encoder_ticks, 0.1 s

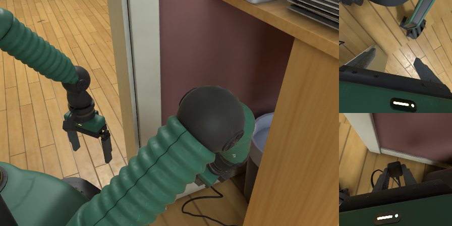R joints 32 41 25 112 28 24 53, 522 -168 253, 24 41 -88, 97 -7 23, 35. L joints -12 8 1 135 -1 37 25, 348 131 323, 0 0 -100, -20 98 0, 110. Torso joints 9. Base. Camera -28 -448 981, 63 47 -61, 60 -80 0
2408,2510,2334,3319,2367,2323,2651,35,1910,2142,2059,3580,2042,2471,2336,110,9,0,0,2048

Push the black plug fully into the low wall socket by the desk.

2530,2533,2434,3335,2431,2354,2605,0,1909,2143,2059,3580,2041,2469,2337,110,9,0,0,2048
